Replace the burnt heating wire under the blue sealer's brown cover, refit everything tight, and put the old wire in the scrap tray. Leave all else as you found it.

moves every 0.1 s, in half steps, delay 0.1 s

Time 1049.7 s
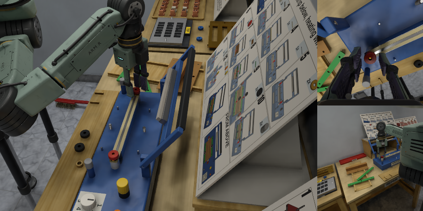C540 R477639434501600502445502417035e411617384

hold
hold
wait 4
R500500500500500500464
hold
hold
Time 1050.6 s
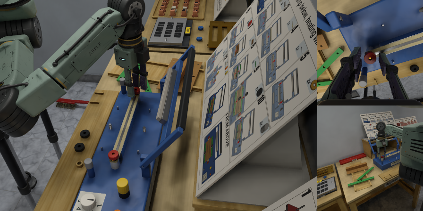C540 R477639434501600502451502413034e412618385

hold
hold
hold
hold
hold
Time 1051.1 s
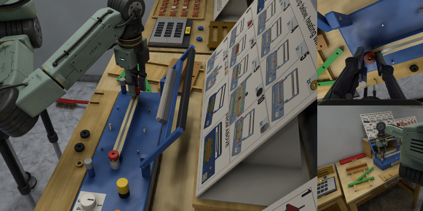C540 R477639434501600502451502413023e411618385

hold
hold
hold
hold
R500500500
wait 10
R500500500500502500500
R500500500500510500500
R500500500500518500500
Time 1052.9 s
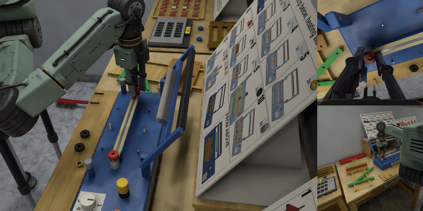C540 R477639434501600502451502413022e411618385

R500500500500522500500
R500500500500518500500
R500500500500512500500
R500500500500510500500
R500500500500510500500
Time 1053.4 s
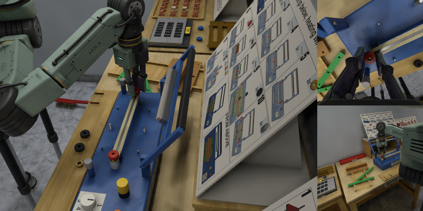C540 R477639434501600501440501420022e411617384

R500500500500508500500
R500500500500508500500
R500500500500510500500
R500500500502510500500
R500500500500498500500
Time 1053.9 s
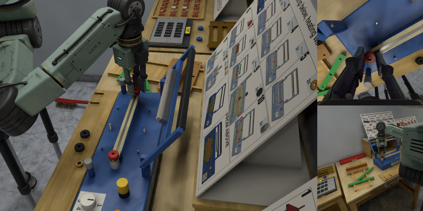C540 R477639434501600501434501425022e411617384

hold
hold
hold
hold
R500500500500500500514
R500500500500500500513
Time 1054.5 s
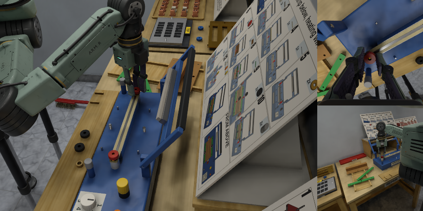C540 R477639434501600501434501424022e411617384

hold
hold
hold
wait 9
R500500500500494500500
R500500500500474500500
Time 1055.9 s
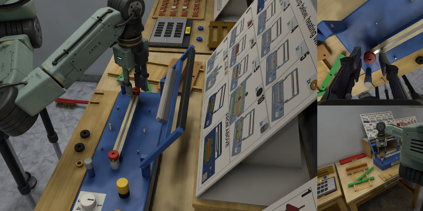C540 R477639434501600501434501424035e411617384

R500500500500454500500
R500500500500446500500
R500500500500446500500
R502500500500448500500
R500500500498448498500
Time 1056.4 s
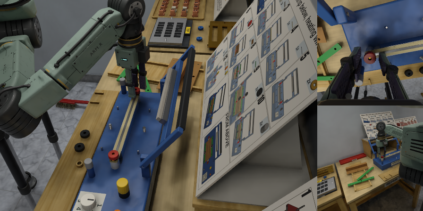C540 R477639434500600501469501405035e413620385

R500500500498446498500
R500500500500448500500
R500500500500446500500
R500500500500448500500
R500500500500448500500
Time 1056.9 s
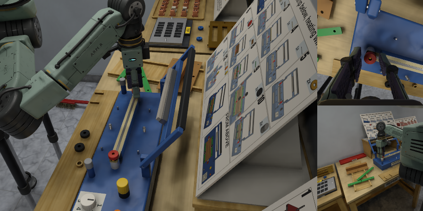C540 R477639434501600501519501402035e413620385

R500500500500454500500
R500500500500474500500
hold
hold
hold
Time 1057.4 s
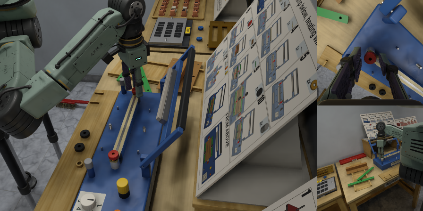C540 R477639434500600502549501413035e413620385

hold
hold
hold
R500500500500500500464
hold
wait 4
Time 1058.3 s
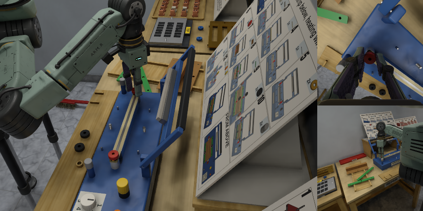C540 R478639434500600501548501412023e413620385

hold
hold
hold
hold
hold
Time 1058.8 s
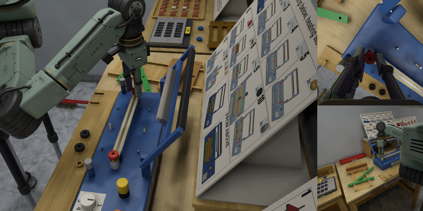C540 R478639434500600501549501413022e413620385

R500500500
hold
hold
hold
hold
hold
R500500500500500500500
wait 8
R500500500500502500500
R500500500500510500500
R500500500500520500500
R500500500500522500500
R500500500500518500500
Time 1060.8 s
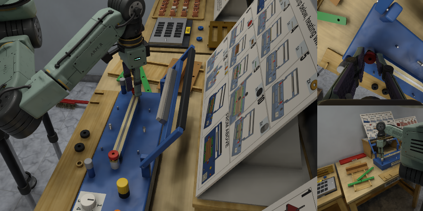C540 R477639434500600501541501409023e413620385

R500500500500512500500
R500500500500510500500
R500500500500510500500
R500500498500510500500
R500500498500510500500
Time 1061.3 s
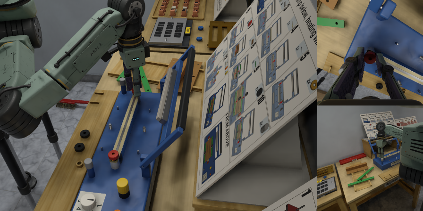C540 R477639434501600501533501406023e413619385

R500500500500510500500
R500500500500510500500
R500500500500498500500
hold
hold
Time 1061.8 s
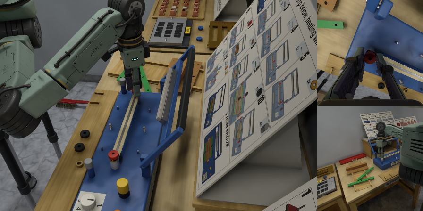C540 R477639434501600501530501405022e413619385

hold
hold
R500500500500498500515
R500500500500498500513
hold
hold
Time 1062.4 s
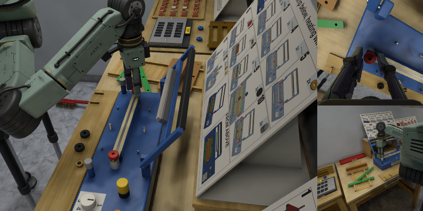C540 R477639434501600501531501405033e413619385

hold
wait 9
R500492500e497488497
R500482500
R500474500e497468497
R500472498e493458496
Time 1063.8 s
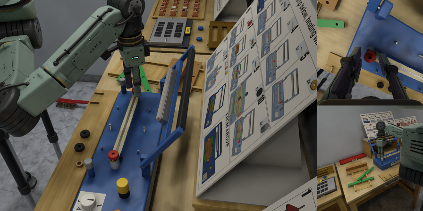C540 R477638434501600501531501405036e413617385

R498476489500494500500
R497482477500488500500e471458494
R497488469500482500500e461448493
R494494462500478500500e458460495
R495500460500474500500e460472495
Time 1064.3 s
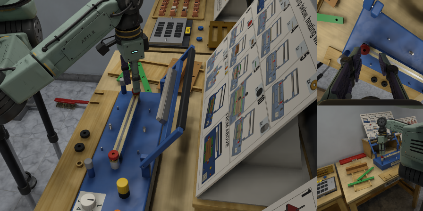C540 R477632429500600501539500408035e407606383

R495502458500472500500e460474495
R493502459500472500500e462474498
R493502457500470500500e463472500
R493502459500470500500e467474501
R493500459498470500500e467472503
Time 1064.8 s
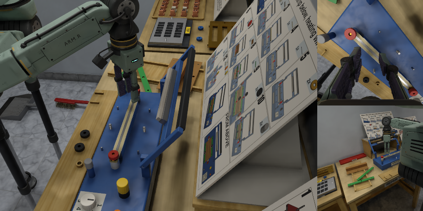C540 R475632418500600501562501422036e396598383

R493502456498468500500e467474503
R494500454500468500500e471474504
R492498453500468500500e470472506
R490498453500468500500e470472508
R491498455500468500500e474478507
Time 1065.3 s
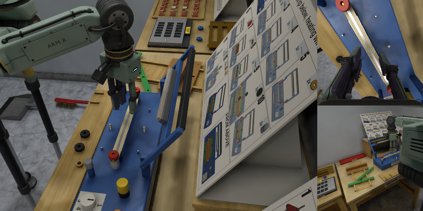C540 R473632405499600501583501444035e388591384

R494498454498468498500
R494500454498468500500e488508497
R494502454500468500500
R496502454500470500500e492508498
R496500454498470500500e491492504
